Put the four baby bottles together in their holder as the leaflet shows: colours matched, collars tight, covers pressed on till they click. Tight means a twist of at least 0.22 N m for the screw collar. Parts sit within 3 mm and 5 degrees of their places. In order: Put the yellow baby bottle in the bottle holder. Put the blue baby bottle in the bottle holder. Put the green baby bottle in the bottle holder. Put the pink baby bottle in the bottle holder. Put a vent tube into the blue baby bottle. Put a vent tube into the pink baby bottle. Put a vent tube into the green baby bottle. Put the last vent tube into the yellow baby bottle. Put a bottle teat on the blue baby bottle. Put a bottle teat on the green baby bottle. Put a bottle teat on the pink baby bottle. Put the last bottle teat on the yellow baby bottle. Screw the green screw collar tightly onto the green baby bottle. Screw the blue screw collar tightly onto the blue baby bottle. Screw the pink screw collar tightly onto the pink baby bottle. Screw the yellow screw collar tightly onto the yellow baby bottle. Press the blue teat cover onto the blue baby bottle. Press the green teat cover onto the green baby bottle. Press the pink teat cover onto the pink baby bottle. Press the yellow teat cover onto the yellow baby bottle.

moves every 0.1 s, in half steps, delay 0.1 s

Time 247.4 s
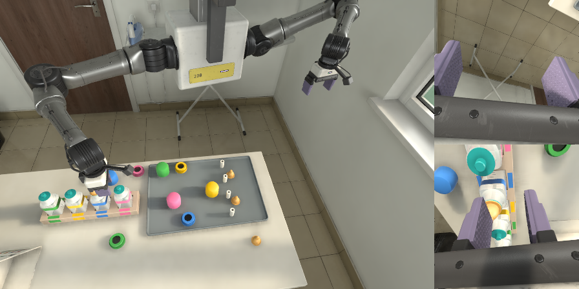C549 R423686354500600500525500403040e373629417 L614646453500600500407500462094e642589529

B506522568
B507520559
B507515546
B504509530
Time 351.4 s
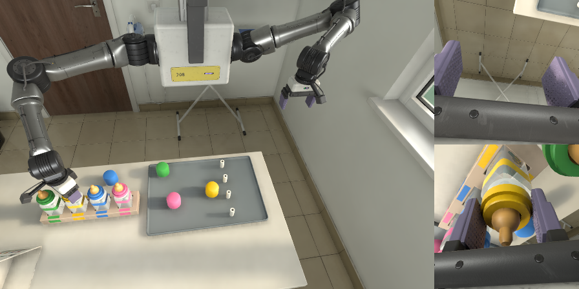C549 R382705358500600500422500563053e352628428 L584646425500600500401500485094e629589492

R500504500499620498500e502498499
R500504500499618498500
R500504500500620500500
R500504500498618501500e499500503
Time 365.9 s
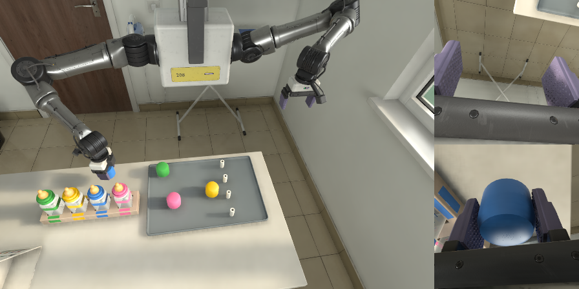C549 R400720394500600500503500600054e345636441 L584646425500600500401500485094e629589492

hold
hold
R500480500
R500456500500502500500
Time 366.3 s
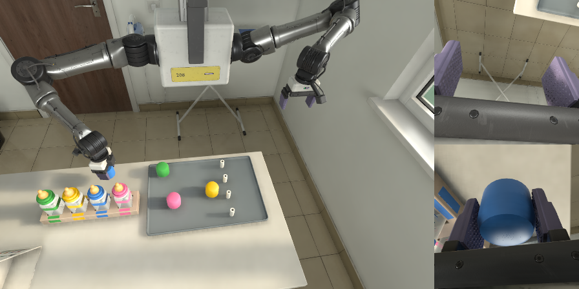C549 R400720394500600500503500600054e345636441 L584646425500600500401500485094e629589492

R500426496500504500500
R500404488500504500500
R503388470500506500500e496472505
R508386451500506500500e509470483
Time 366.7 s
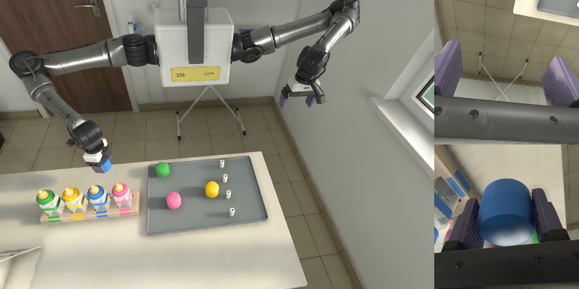C549 R400704393501600500505500600054e343633445 L584646425500600500401500485094e629589492

R513408422500506500500e522468452 Le502506499
R515440402500506500500
R516468392501506502500
R514488396500504500500
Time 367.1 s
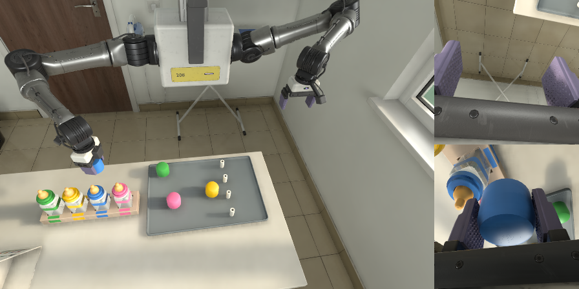C549 R402687376501600500510500599054e346627437 L584646425500600500401500485094e630590492

R509506422500504500500
R504514453
R500514481
hold
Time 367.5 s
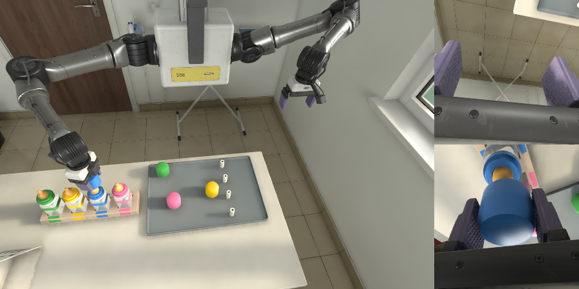C549 R404688362501600501512499599054e354626425 L584646425500600500401500485094e630590492

hold
hold
R493516500
R487532498
R488546500
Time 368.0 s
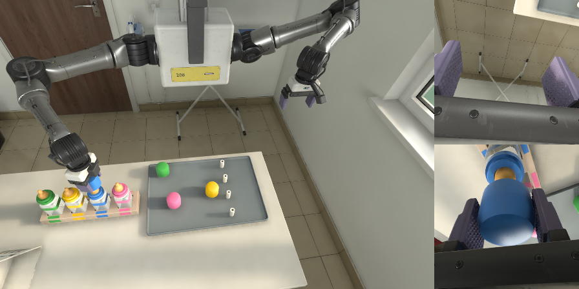C549 R404689362501600500512500599054e355626425 L584646425500600500401500485094e630590492

R495550499e504510495
R499544498
R502530499
R503522501
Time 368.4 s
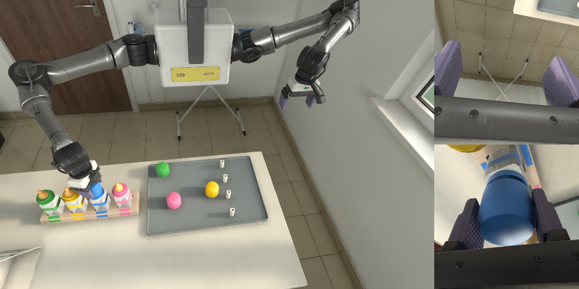C549 R402699361501600500512499599054e355629424 L584646425500600500401500485094e630590492

R501520502
R501516502
R501516502497500499500
hold
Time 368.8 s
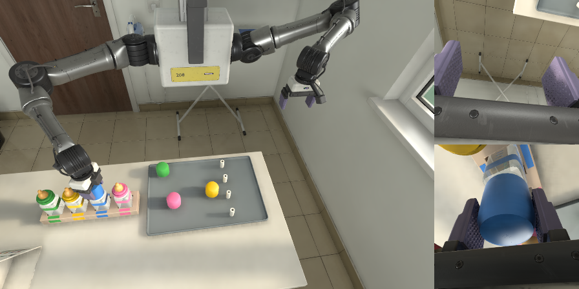C549 R402700361501600501512499599054e356630423 L584646425500600500401500485094e630590492

hold
R500504500
R500494500
R500492500
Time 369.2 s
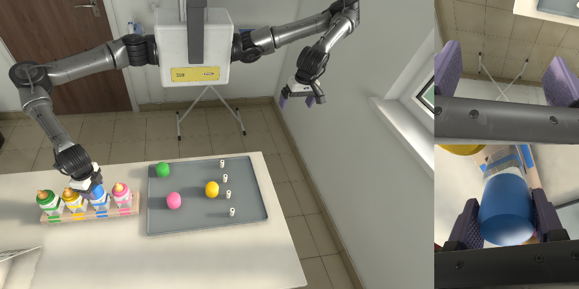C549 R402700361501600500512500599054e355630424 L584647425500600500401500485094e630590492

hold
hold
hold
hold
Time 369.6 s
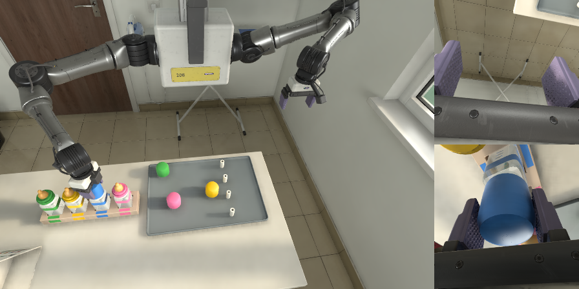C549 R402700362501600500512500599054e355630424 L584646425500600500401500485094e630590492

hold
R502502499
R501508497500500500514
hold
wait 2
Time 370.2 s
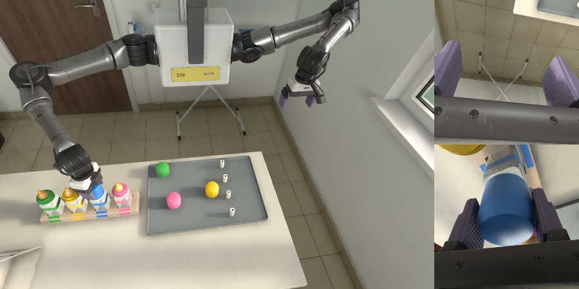C549 R402700361501600500512500599054e355630424 L584646425500600500401500485094e630590492

hold
hold
hold
hold
R501478502500500500503
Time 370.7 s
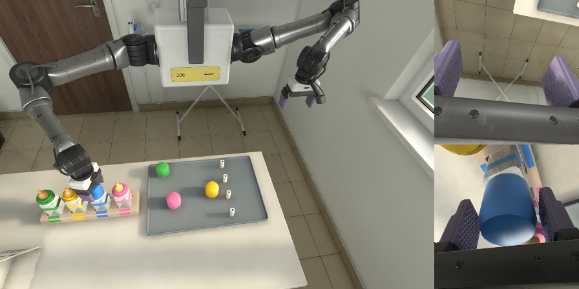C549 R402701361501600500512500599068e355630424 L584646425500600500401500485094e630590492

R503450501500496500500
R508420505500472500500
R513406513500446500500e490466515
R532422534500426500500e495470510
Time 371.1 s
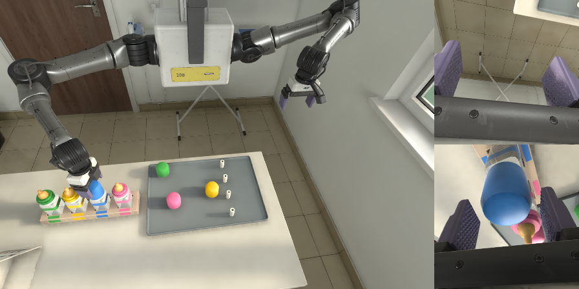C549 R403691362501600500505500600071e354627425 L584646425500600500401500485094e630590492

R552456555501416502500e497480507
R573502575501414502500
R585534582500418500500
R588556584502426499500
